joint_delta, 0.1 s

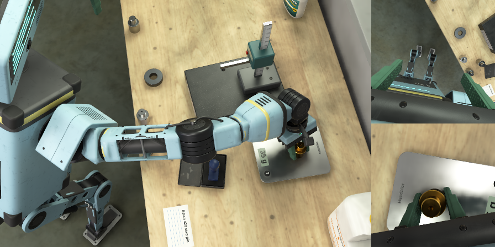R joints -31 121 25 51 -76 74 -84, 477 -742 38, -13 -36 -92, -93 36 -1, 40. L joints 160 -2 -75 66 -53 115 -97, 362 -56 398, 0 0 -100, 0 -100 0, 110. Torso joints 398. Camera -136 -826 1429, 32 28 -91, 59 -81 -4

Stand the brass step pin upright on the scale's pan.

R500500500501500500500532 L500501500502500500501500
